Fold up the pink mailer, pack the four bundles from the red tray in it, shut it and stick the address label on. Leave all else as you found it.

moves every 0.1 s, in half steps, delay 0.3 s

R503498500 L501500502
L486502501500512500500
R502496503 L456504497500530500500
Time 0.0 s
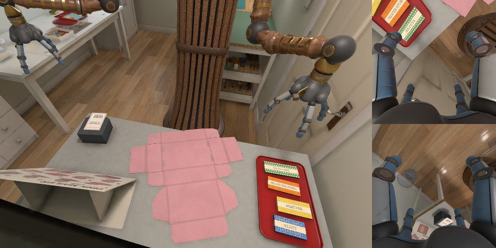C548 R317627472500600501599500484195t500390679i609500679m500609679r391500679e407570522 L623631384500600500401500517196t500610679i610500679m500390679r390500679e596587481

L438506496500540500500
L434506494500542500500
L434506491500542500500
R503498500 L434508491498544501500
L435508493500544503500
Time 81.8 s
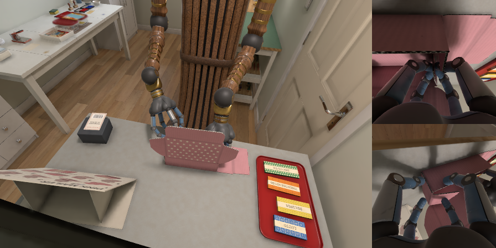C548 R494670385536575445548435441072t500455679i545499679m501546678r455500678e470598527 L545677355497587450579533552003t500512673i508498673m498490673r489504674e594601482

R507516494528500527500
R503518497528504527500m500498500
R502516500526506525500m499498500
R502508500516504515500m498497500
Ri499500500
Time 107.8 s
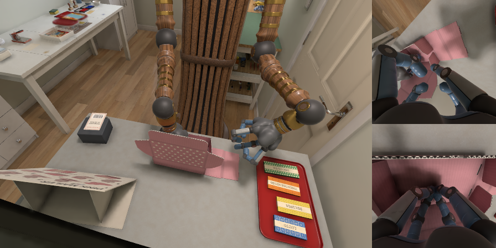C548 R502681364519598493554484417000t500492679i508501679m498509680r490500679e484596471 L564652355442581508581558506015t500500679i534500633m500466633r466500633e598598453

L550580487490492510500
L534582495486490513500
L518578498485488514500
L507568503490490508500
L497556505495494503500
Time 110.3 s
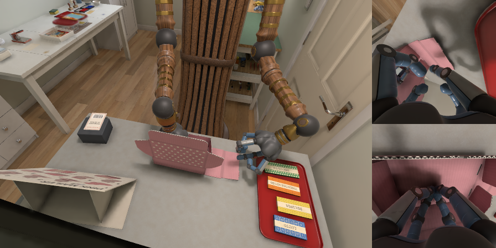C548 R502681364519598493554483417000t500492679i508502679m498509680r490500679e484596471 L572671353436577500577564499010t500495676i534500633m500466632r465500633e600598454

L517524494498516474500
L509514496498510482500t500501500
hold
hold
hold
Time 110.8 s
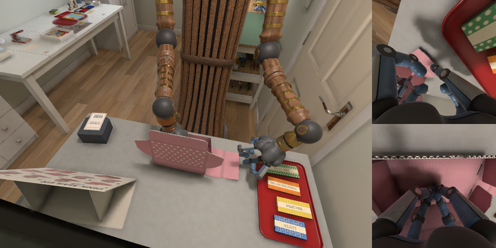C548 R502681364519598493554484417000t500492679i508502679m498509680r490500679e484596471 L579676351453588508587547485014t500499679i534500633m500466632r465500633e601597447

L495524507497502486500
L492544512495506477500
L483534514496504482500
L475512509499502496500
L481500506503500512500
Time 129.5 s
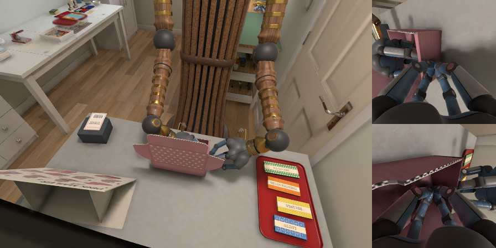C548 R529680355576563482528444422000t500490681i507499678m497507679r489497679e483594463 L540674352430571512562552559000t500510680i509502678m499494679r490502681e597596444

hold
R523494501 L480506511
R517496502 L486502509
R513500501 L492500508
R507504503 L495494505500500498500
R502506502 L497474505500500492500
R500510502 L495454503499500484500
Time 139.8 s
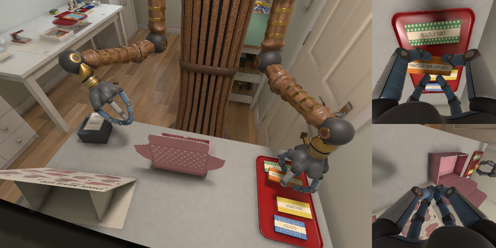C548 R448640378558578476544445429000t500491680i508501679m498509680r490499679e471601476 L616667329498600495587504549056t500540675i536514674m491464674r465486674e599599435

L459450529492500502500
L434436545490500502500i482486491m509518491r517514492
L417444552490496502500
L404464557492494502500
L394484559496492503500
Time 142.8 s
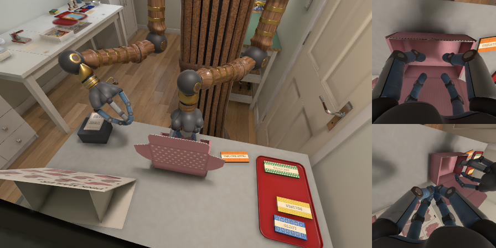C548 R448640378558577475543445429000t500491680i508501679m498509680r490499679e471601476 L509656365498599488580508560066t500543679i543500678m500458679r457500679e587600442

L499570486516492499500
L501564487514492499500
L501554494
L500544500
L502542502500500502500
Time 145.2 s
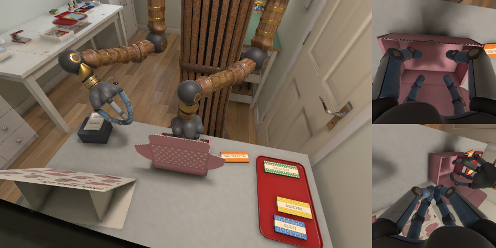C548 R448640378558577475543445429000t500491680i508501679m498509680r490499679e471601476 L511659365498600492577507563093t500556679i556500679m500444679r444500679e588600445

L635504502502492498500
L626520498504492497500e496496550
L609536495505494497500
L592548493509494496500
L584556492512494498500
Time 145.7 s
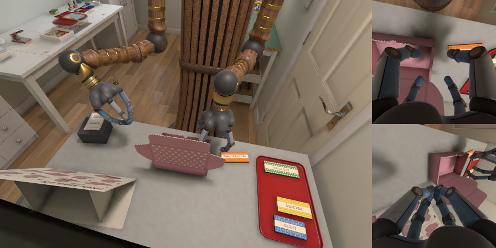C548 R448639378558577475543445429000t500491680i508501679m498509680r490499679e471601476 L545656365498600491574507567095t500557679i558500679m500443679r442500679e589600466

L578554494510494498500
R502498502 L549532498506496499500
L519508502
hold
L498498502
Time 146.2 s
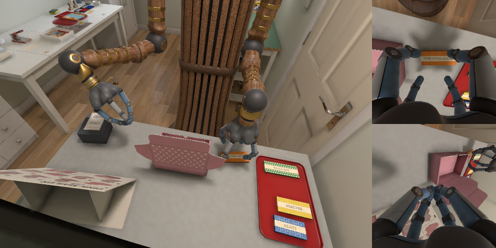C548 R448640378558577476544445429000t500491680i508501679m498509680r490499679e471601476 L569670364500600500570500571095t500557679i558500679m500443679r442500679e590600466

hold
hold
hold
L500500500
hold
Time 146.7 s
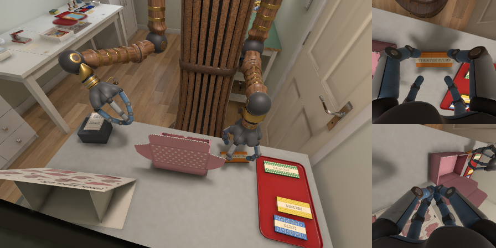C548 R448640378558577475544445429000t500491680i508501679m498509680r490499679e471601476 L569670364500600500570500572095t500557679i558500679m500443679r442500679e590600466

hold
hold
L502520500
L504542499
L504548499
L504542499
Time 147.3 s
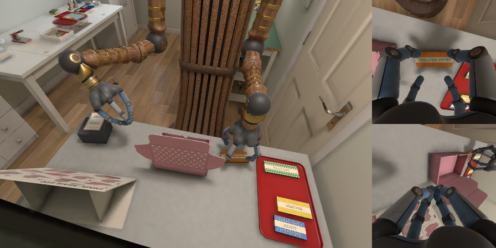C548 R448639378558577475544445429000t500491680i508501679m498509680r490499679e471601476 L569671363500600500570500571095t500557679i558500679m500443679r442500679e590600465

L502534500
L500524502
L500512502
hold
Lm499498500
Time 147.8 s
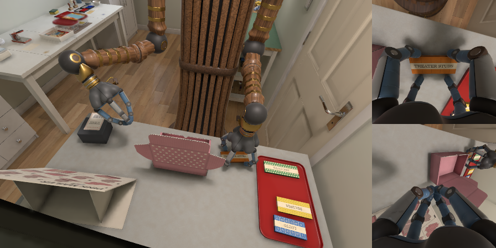C548 R448639378558577475544445429000t500491680i508501679m498509680r490499679e471601476 L570682363500600500570500571095t500557679i558500679m500443679r442500679e590600464

hold
Lt500498500i498500500m499502500r502499500
Lt500492500i493500500m500508500r508499500
Lt500488500i489500500m500511500r511500500
Lt500488500i489500500m500511500r511500500
Lt500495500i498500500r499500500
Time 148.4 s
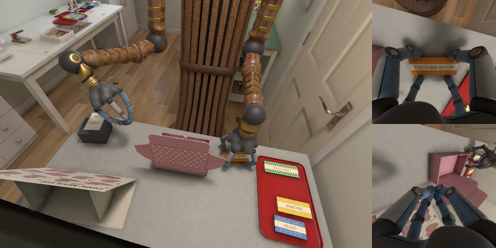C548 R448640378558577475544445429000t500491680i508501679m498509680r490499679e471601476 L569682363500600500570500571094t500557679i557500678m500443678r443500678e590601464

Lt500498499i498499499m500504499r504500499
Lt500495497i493499498m500508497r509501497
L501506504t500492497i490499497m500511496r513501496
L501492504i490498497m500511497
L500476502m502509498r511502498
L496456503498500500500
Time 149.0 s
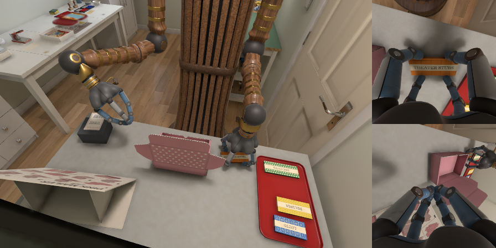C548 R448640378558577475544445429000t500491680i508501679m498509680r490499679e471601476 L569682363500600500570500571080t500550678i550501678m499451678r450499678e590601464

L491444504496502501500i495497499m503504499r510505497
L489436504496502499500
L488436502496502499500t500494498r510507497
L492460500
L498486500
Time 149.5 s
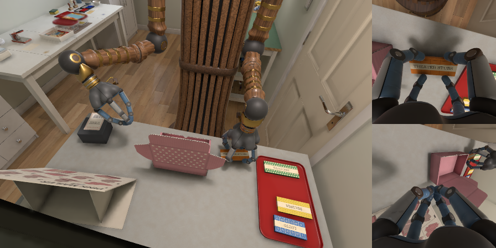C548 R448639378558577475544445429000t500491680i508501679m498509680r490499679e471601476 L568672363500600498571502571073t500548678i547501677m499455677r451497678e590600466

Lr509508497
hold
Li495496499r509509497
hold
hold
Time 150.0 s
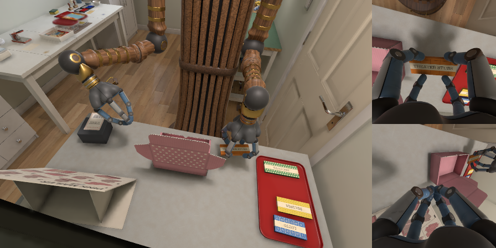C548 R448640378558577475544445429000t500491680i508501679m498509680r490499679e471601476 L566665363500600497571502570073t500548678i547501677m498455677r451497678e590600467

Lm504503499
L502500502
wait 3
L474472503496502501500
L446450503492504500500m505503499
L425456503492506500500
L411474502494506501500
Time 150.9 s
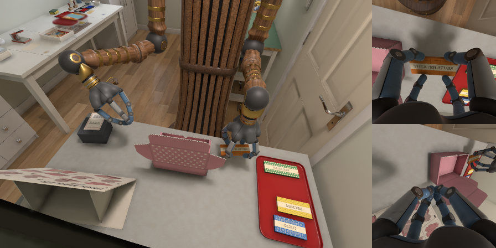C548 R448640378558577475544445429000t500491680i508501679m498509680r490499679e471601476 L566665363500600496571502570074t500548678i546501677m498455677r451498678e590600467

L402488502498506500500
L399496505500506500500
L396500503500506502500
L396502503500506502500
L400506503502504502500
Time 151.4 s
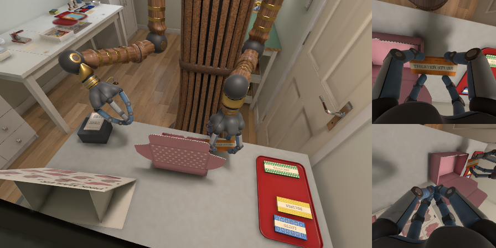C548 R448640378558577475544445429000t500491680i508501679m498509680r490499679e471601476 L543657363501600491575505566074t500548678i546501677m498455677r451498678e590601459

L406510501507504503500
L418518499509502502500t499494498i495495498m506503499
L430530496509500502500
L454548493507500503500
L478562492505502503500
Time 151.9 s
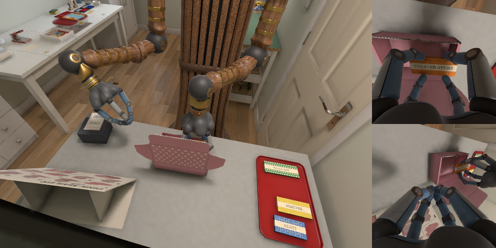C548 R448640378558578475544445429000t500491680i508501679m498509680r490499679e471601476 L515659363501600494577503564074t500548678i546501677m498455677r451498678e587600439

L495566495505502503500e501496477
L501562496503500504500e502496481
L504552497
L502538502
L504520501
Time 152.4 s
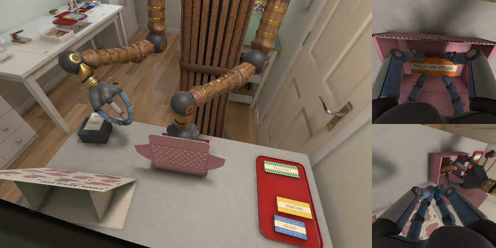C548 R448640378558577475544445429000t500491680i508501679m498509680r490499679e471601476 L506674362501600500577499563074t500548678i547501677m499455677r451498678e584598429

Li493499498m501506498r507499498
Lr507499499
hold
Li494499499m501506499r506500499
L502504502t500501501i498499500m501501500r501501500
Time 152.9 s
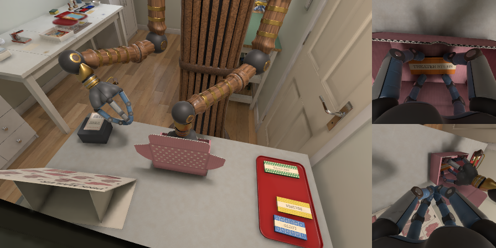C548 R448639378558577475544445429000t500491680i508501679m498509680r490499679e471601476 L506680362500600500577500563071t500545677i547501677m499455677r454500677e584598429

L502502502t500507501i505499501m501494501r493501501
L502500502t500512502i510499502m501488502r488501502
L503492504t500512502i512499502m501487502r487501502
L504454509494502501500t500508501i508499501r492500501
L505416515488504502500t500502500i503499500m500497500r497500500
L506404517484504503500
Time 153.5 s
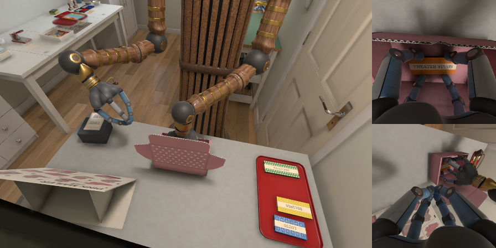C548 R448640378558577475544445429000t500491680i508501679m498509680r490499679e471601476 L506680362500600500577500563087t500554678i553501678m500447678r447500679e584598429

L515410513486504501500
L555434501490502500500
L598460490492500500500
L622480489494500499500
L631492491
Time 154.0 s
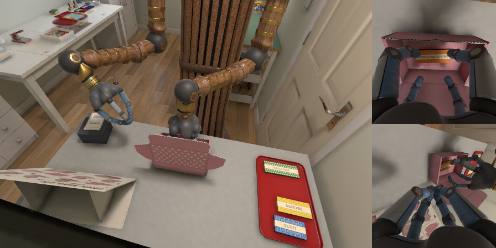C548 R448639378558577475543445429000t500491680i508501679m498509680r490499679e471601476 L508659364498599489579508560096t500558679i558500679m500442679r442500679e587600443

L633496490498500498500
L634498486495500497500
L634498486
L634498486
L633502482502500498500
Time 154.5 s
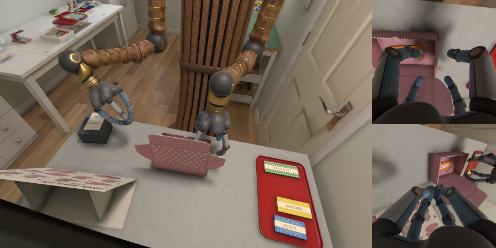C548 R448639378558577475543445429000t500491680i508501679m498509680r490499679e471601476 L541655361497599485580512559096t500558679i558500679m500442679r442500679e590600465

L633508480504502497500
L630510477505502497500
L626510476506504499500
L625514474506504499500
L625522474507502496500
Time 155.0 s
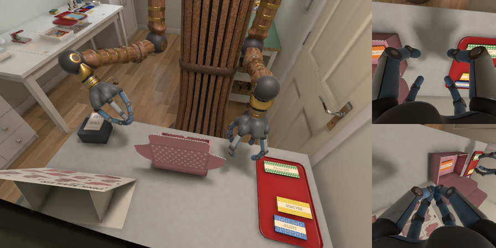C548 R448639378558577475543445429000t500491680i508501679m498509680r490499679e471601476 L577656356497599486580510558096t500558679i558500679m500442679r442500679e590600467

L610532479509502496500
L594540482509502496500
L578548484511500496500
L563550487511498496500
L536530495507500496500
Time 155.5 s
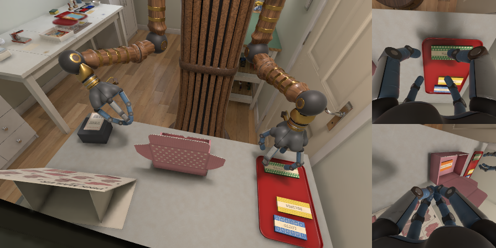C548 R448639378558577475544445429000t500491680i508501679m498509680r490499679e471601476 L609663349498600493583505556096t500558679i558500679m500442679r442500679e594601455

L510508500
L500498502
hold
hold
hold
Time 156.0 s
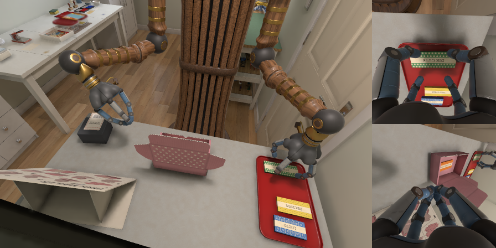C548 R448639378558578476544445429000t500491680i508501679m498509680r490499679e471601476 L621671347500600501583500556096t500558679i558500679m500442679r442500679e596601448

hold
L498500500
hold
hold
hold
L500516502
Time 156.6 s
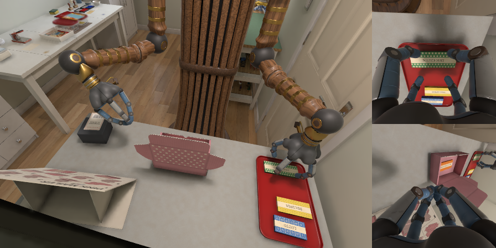C548 R448639378558578476544445429000t500491680i508501679m498509680r490499679e471601476 L620671347500600500583500556096t500558679i558500679m500442679r442500679e596601448

L500534502
L500540502
L500536502498502500500
L498528502
L498518500
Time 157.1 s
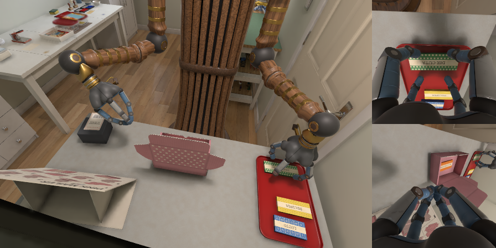C548 R448639378558578475544445429000t500491680i508501679m498509680r490499679e471601476 L620677347500600500583500556096t500558679i558500679m500442679r442500679e596601447

hold
L500504500
hold
hold
Lt500497500i497500500m500502500r502499500
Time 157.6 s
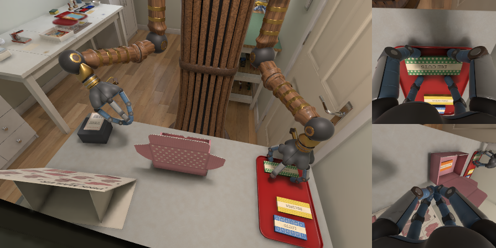C548 R448639378558577475544445429000t500491680i508501679m498509680r490499679e471601476 L620681346500600500583500556096t500558679i558500679m500443679r443501679e597601447

Lt500492500i492500500m500508500r508499500
Lt500488500i488500500m500511500r511499500
Lt500488500i488500500m500511500r511500500
Lt500499500i500499500m500501500r501501500
Lt500497498i496499498m500505498r506501498
Lt500494497i493499497m501509497r510502497
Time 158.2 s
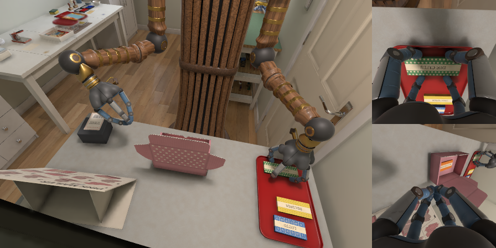C548 R448639378558577475544445429000t500491680i508501679m498509680r490499679e471601476 L620681346500600500583500556082t500550680i552501679m500449679r448499680e597601447

hold
Lm501508498r509502498
L501502504i493498499m501507498
L501492504
L498478502
L496460503
L493450506498500500500i496498499m501503500r509505498
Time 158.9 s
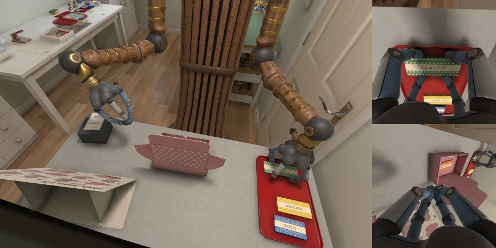C548 R448640378558577475544445429000t500491680i508501679m498509680r490499679e471601476 L620681346500600500583500556081t500550679i552501678m499450678r448499679e596601447

L489442504496500501500
L489442504496500501500
L493464504i497498499r508506497
hold
L500500500500500502500r508507497
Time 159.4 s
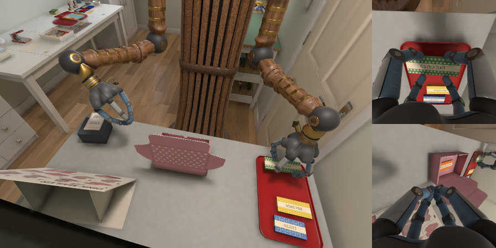C548 R448639378558577475544445429000t500491680i508501679m498509680r490499679e471601476 L618667347500600497583502556077t500550678i549501678m499453678r449498679e596601451

hold
hold
L501498504
hold
L501498504
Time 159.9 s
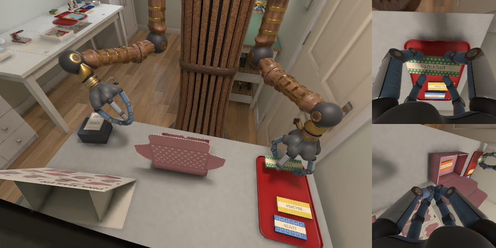C548 R448639378558578476544445429000t500491680i508501679m498509680r490499679e471601476 L617666347499600497583502556077t500550678i549501678m499454678r449498678e596601450

hold
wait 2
L469472509496496501500
L436448516492492502500
L412446520490492500500
L401460523492492500500e480498539
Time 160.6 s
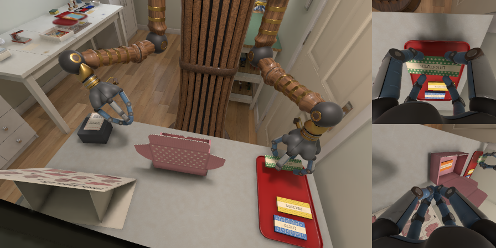C548 R448639378558578476544445429000t500491680i508501679m498509680r490499679e471601476 L617666347499600497583503556077t500550678i549501678m499454678r449498678e595601452

L389476527494494501500i498499500m502501500
L384488531496496503500
L378494534496498503500
L380496531496498501500
L379498527498498502500
